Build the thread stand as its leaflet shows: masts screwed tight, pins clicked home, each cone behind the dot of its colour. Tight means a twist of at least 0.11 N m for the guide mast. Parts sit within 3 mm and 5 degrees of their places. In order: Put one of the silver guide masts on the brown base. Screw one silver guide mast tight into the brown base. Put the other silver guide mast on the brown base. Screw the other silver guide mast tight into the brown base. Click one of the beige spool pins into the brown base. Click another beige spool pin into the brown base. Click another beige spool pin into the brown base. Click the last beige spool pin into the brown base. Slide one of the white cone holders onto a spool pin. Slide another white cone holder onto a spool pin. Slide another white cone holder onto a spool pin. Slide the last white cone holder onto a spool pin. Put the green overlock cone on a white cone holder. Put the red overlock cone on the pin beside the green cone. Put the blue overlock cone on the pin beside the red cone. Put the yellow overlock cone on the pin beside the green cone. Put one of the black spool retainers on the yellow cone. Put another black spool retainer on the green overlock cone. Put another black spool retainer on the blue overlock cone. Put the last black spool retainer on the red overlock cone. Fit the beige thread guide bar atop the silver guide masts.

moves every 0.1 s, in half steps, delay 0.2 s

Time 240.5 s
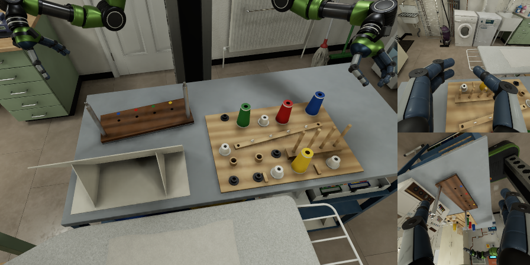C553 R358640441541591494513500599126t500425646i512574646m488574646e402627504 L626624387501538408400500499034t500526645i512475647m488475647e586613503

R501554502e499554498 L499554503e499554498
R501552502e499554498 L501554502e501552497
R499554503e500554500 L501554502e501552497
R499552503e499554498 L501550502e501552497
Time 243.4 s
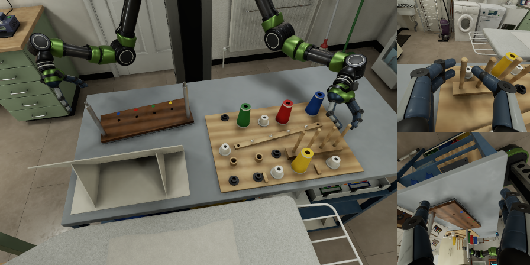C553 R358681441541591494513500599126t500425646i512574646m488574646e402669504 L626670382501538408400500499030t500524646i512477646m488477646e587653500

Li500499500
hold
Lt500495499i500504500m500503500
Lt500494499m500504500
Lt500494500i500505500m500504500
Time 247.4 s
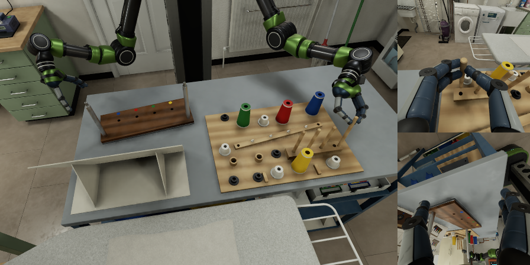C553 R358681441541591494513500599126t500425646i512574646m488574646e402669504 L626661381501538407400500499003t500509644i512488647m488491645e588651499

L494462520
L494454525t500478488i500526486m500516493
L491444528
L490440531
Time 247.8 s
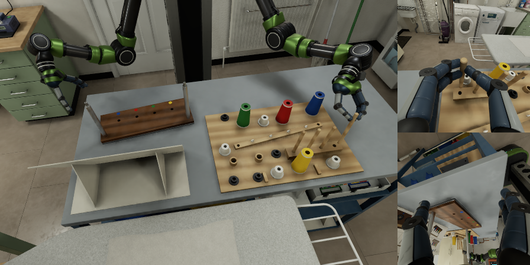C553 R358681441541591494513500599126t500425646i512574646m488574646e402669504 L625656383501538407400500499003t500509644i512488647m488491645e587653500

L485436533
L475438538502500499500
L461446544
L444458550504500500500
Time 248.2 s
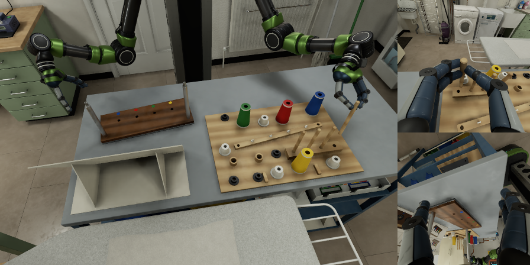C553 R358681441541591494513500599126t500425646i512574646m488574646e402669504 L623646388501538408400500498003t500509644i512488647m488491645e587655502

L426470556506500499500
L413478560507502501500
L402484565509502500500
L397488567509502500500
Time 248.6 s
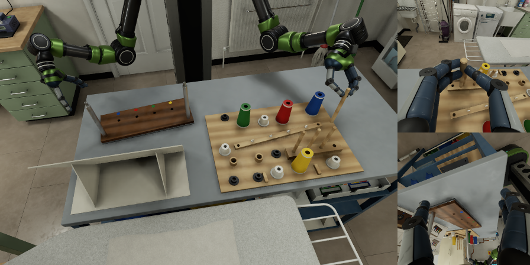C553 R358681441541591494513500599126t500425646i512574646m488574646e402669504 L610640398502542409400500498003t500509644i512488647m488491645e581660506

L395490568508500498500
L394490566508500498500
L391490561506500499500t500478489i500527485m500515493
L388490553507502501500
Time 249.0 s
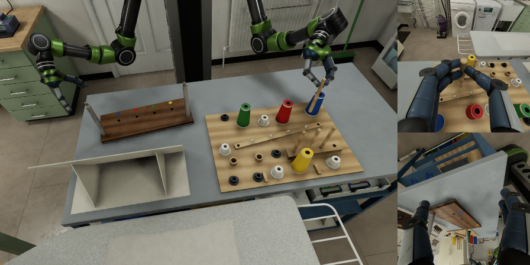C553 R358681441541591494513500599126t500425646i512574646m488574646e402669504 L594639408502546411400501498003t500509644i512488647m488491645e572667513

L387494541
L384498531
L383502523
L379504520
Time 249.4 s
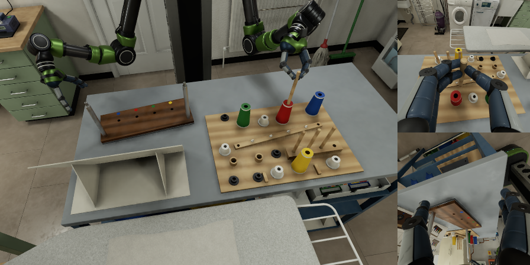C553 R358681441541591494513500599126t500425646i512574646m488574646e402669504 L573638415502548413400501498003t500510644i512489647m488491645e563672518

L376502517500500500500
L374500518
L373498516
L374498518
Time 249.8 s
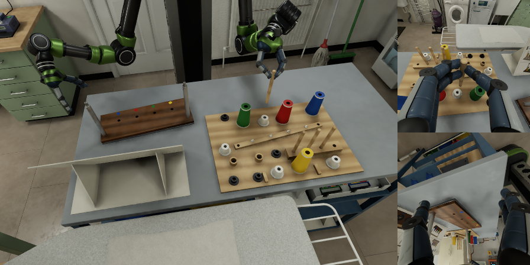C553 R358681441541591494513500599126t500425646i512574646m488574646e402669504 L555638417502549413400501498003t500509644i512489647m488491645e554674522

L376498517
L379498518
L380506522
L380516526
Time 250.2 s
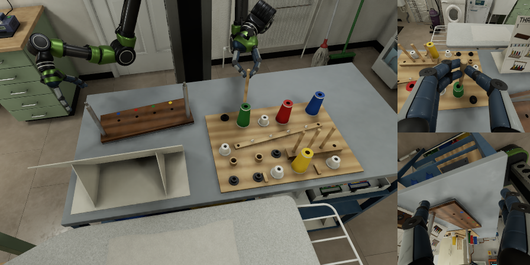C553 R358681441541591494513500599126t500425646i512574646m488574646e402669504 L534638419502549413400501498003t500509644i512488647m488491645e546676525

L385528537
L394534546t500479489i500527484
L400544555
L400548556
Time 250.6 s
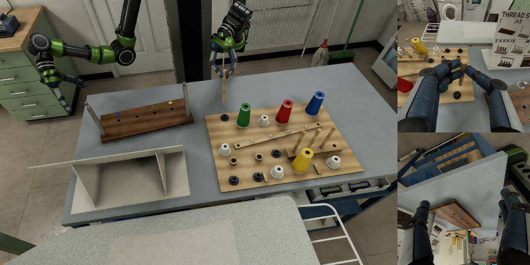C553 R358681441541591494513500599126t500425646i512574646m488574646e402669504 L514642424502549413400501498002t500509644i512489646m488491645e541677532

L402550556
L403546553
L401542548
L397538538
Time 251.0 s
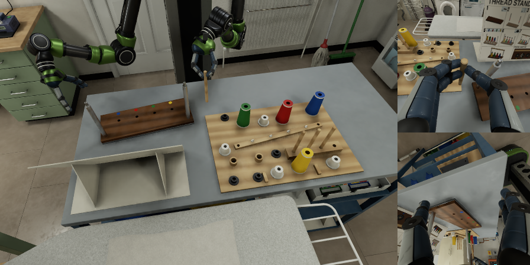C553 R358681441541591494513500599126t500425646i512574646m488574646e402669504 L495651434502549413400501498002t500509644i512489646m488491645e541679542

L389530522
L382522507
L378516498
L376512493
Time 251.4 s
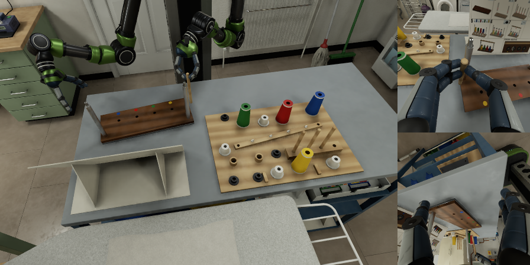C553 R358681441541591494513500599126t500425646i512574646m488574646e402669504 L479656437502548413400501498002t500509644i512489646m488491645e539679542

L375512491
L376510488
L377510490
L379508489
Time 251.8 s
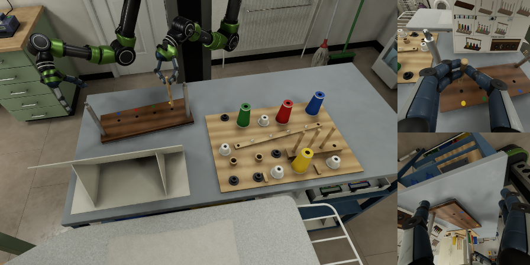C553 R358681441541591494513500599126t500425646i512574646m488574646e402669504 L456658434502549413400501498002t500509644i512489646m488491646e528676534

L381508486
L384508482t500480490i500528484
L392510479
L400512478
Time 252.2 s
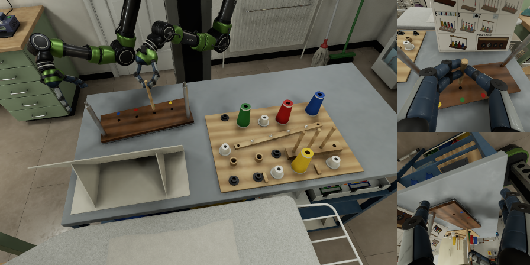C553 R358681441541591494513500599126t500425646i512574646m488574646e402669504 L438660432502549413400501498002t500510644i512489646m488491645e516672528

L408512476
L416510475
L423508476
L429506480
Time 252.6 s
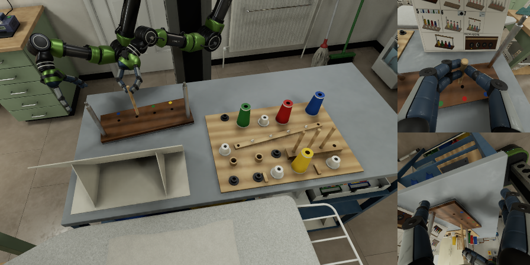C553 R358681441541591494513500599126t500425646i512574646m488574646e402669504 L422662427502548413400501498002t500510644i512489646m488491645e505666522

L437504483
L445504486
L452504487
L460504490
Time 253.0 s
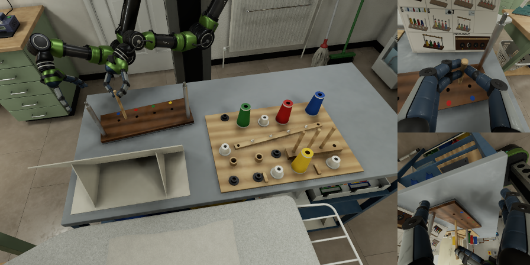C553 R358681441541591494513500599126t500425646i512574646m488574646e402669504 L410664423502549413400501498002t500510644i512489646m488491645e497659518

L475502494
hold
hold
hold
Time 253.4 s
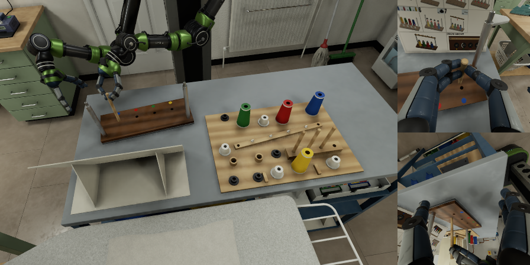C553 R358681441541591494513500599126t500425646i512574646m488574646e402669504 L405665422502549413400501498002t500510644i512489646m488491645e493656517

hold
Li500528483
Lt500482492i500526485m500513494
L499498503503500501500t500487495i500522488m500509496
L499498503505500502500t500489496i500518490m500507497
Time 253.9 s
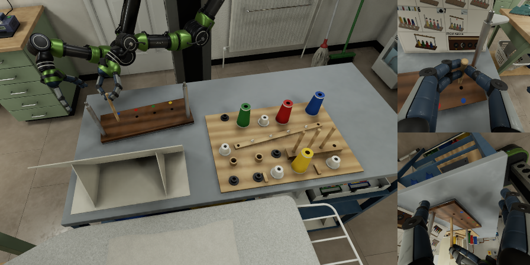C553 R358681441541591494513500599126t500425646i512574646m488574646e402669504 L405664422502549413400501498003t500510645i512489646m488491645e493656517

L501500502508500503500t500490496i500515492m500505498
L501500502509500505500t500491496i500513494m500503499
L503502501511500506500t500492497i500511496m500502500
L501502502511500506500i500510496m500501500
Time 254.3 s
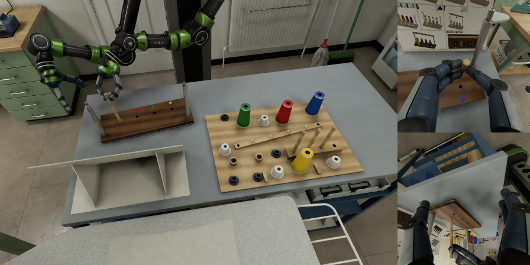C553 R358681441541591494513500599126t500425646i512574646m488574646e402669504 L405665422501552414400500498004t500511646i512490645m488491646e493655516

L503502501511500504500t500493497
L501500502508500503500i500510496
Li500509496
Lt500494498m500501500
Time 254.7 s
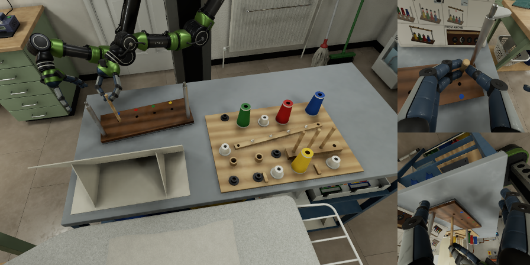C553 R358681441541591494513500599126t500425646i512574646m488574646e402669504 L404665422500557418400497498004t500511646i512490646m488491646e492655515

Li500509497
hold
hold
Lm500500499
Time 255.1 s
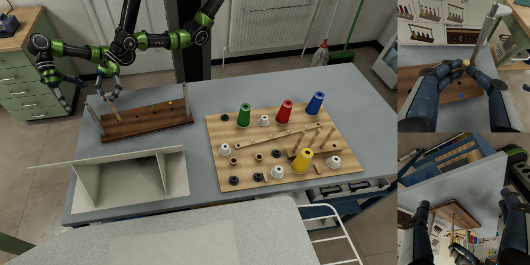C553 R358681441541591494513500599126t500425646i512574646m488574646e402669504 L404666422499558418400497498004t500512646i512490646m488490646e492655515

hold
L503498503
hold
hold
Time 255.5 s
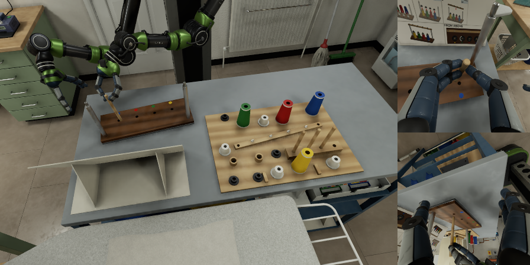C553 R358681441541591494513500599126t500425646i512574646m488574646e402669504 L404665422499558418400497498005t500512646i512490646m488490646e492655515

hold
L494502505
L486504508
L483506510
L484504509
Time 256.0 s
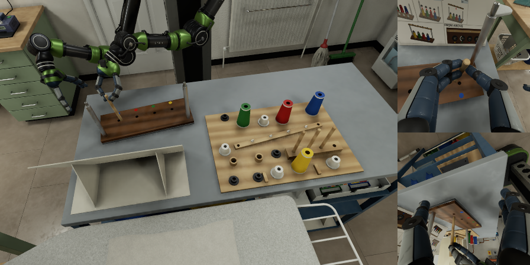C553 R358681441541591494513500599126t500425646i512574646m488574646e402669504 L404666422499558418400497498005t500512646i512490646m488490646e492654515

L490506507
L494506507
L500506504
hold
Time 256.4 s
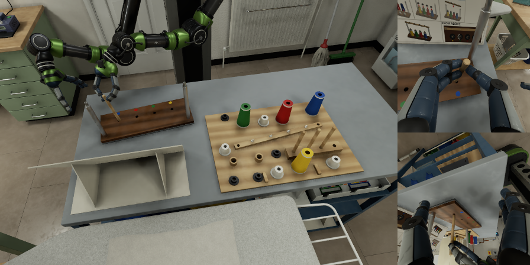C553 R358681441541591494513500599126t500425646i512574646m488574646e402669504 L401667423500558418400497498005t500512646i512490646m488490646e491653515

hold
L507498501500500504500
L511496499502500508500
L517494499502500514500
L519494498503500516500
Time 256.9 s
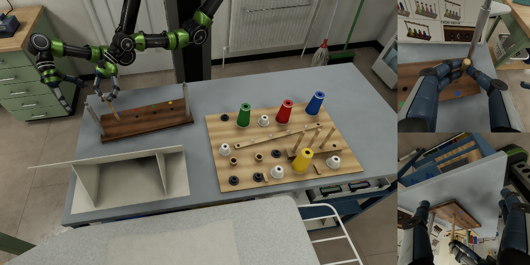C553 R358681441541591494513500599126t500425646i512574646m488574646e402669504 L402667423498558418400495498005t500512646i512490646m488490646e491654515

L519494498503500516500
L517494499502500514500
L513498499
L507502501
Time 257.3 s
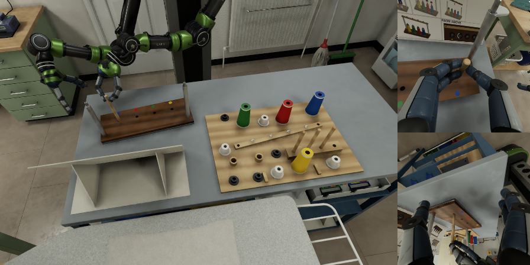C553 R358681441541591494513500599126t500425646i512574646m488574646e402669504 L404667422494559419401487498005t500512646i512490646m488490646e495657516

L503504501
L501506502
L502508504
L502510504
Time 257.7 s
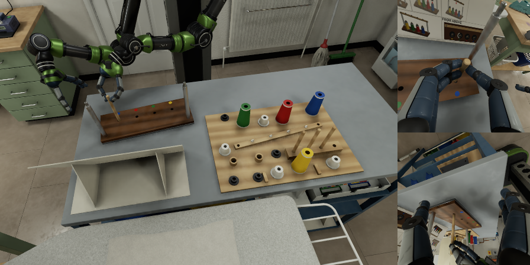C553 R358681441541591494513500599126t500425646i512574646m488574646e402669504 L405667422492559419401484498005t500512646i512490646m488490646e496658516

hold
Li500508497m500503499
hold
hold
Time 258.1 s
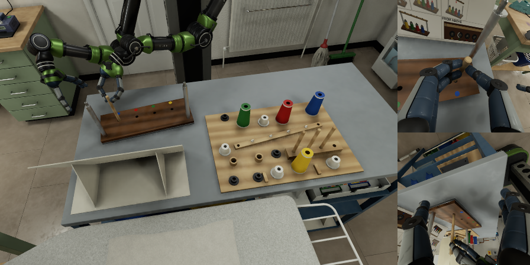C553 R358681441541591494513500599126t500425646i512574646m488574646e402669504 L405668422492558419401484498004t500511646i512490646m488491645e496658516

L503496501
L503490501
L501488502
L497488503t500495498i500506497m500501500
L495494504t500496498i500505498m500499500
